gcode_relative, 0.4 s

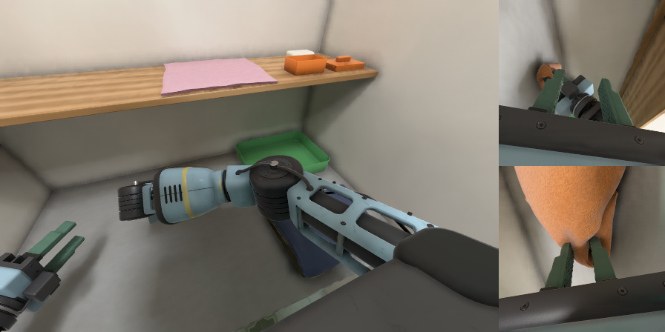R 631 89 843, 62 -9 -78, -78 -6 -62, 24. L 509 259 954, 89 -44 -12, 2 -23 97, 46. Base. Head -22 42. Camera 187 -31 1327, 69 -28 -67, -38 -93 0

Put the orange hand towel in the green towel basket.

T1 G91 G1 X-5.4 Y1.0 Z4.2 A-0.5 B0.1 C0.4 S26.1
